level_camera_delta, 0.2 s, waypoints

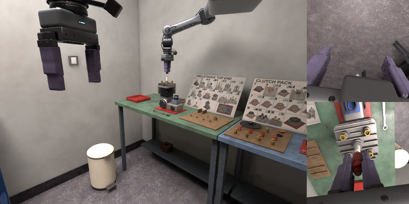R 108 90 1310, -1 100 -1, -72 -1 -69, 19. L -156 41 341, 0 100 0, 32 0 95, 94. Base. Camera 403, 0 25 97, 100 1 0

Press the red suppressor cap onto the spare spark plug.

R500506502501501499482 L500500500 B500500500
